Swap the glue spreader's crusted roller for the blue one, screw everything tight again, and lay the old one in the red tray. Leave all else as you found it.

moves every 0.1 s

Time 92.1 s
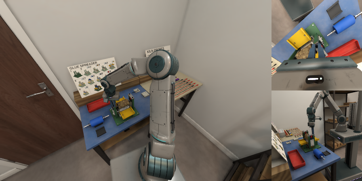C542 R459643363500600499401500488008e528540329

R501500501501487500500
hold
hold
R501500501500526500514
R501500501500551500508
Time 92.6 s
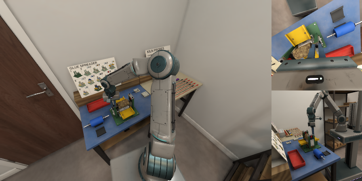C542 R459643363500600500401500490022e528540329

R499500500500561500500
R499500499500561500500
R500499500500561501500
R500499500500561501500e489494489
R500500500500561500500
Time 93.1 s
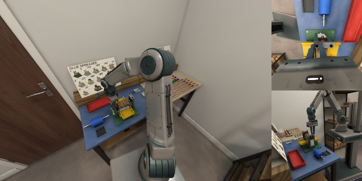C542 R459643363500600500448500585016e519536321

R500500500499560500500
R500500500500560501500
R500500500500561501500
R500500500500561500500
R500500500500561500500
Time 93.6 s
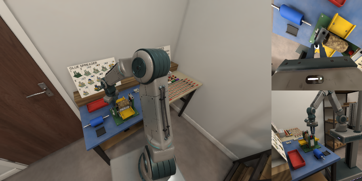C542 R459643363500600500555500584016e513534315

R500500500500561500500
R501500499500560501500
R500500500500560501500
R500500500500561501500
R500500500500561500500
